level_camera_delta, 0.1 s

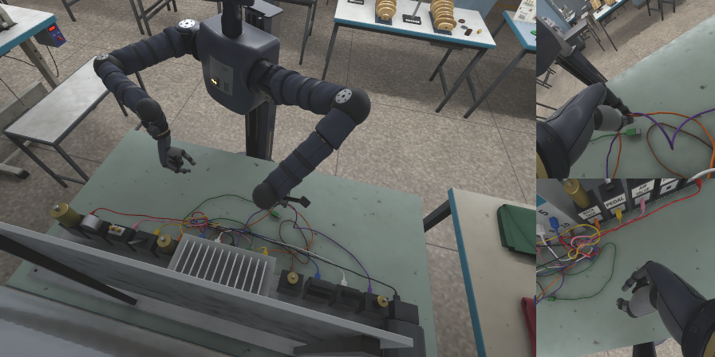R -237 725 544, 77 63 -1, -55 67 -50, 7, tips 15 31 124, 16 62 125, 6 44 74, -10 40 66, -21 39 59. L 101 773 436, 17 98 -5, -27 0 -96, 0, tips 16 -40 126, 18 -51 126, 7 -44 65, -10 -42 58, -21 -41 52. Base. Camera 862, 4 82 57, 100 -5 0

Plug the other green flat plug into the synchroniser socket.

R509503499493488508501t500499500i500502500m500500500r500500500l500500500 L500500500500500500501t500489497i501509497m500500500r500500500l501500500 B500500500
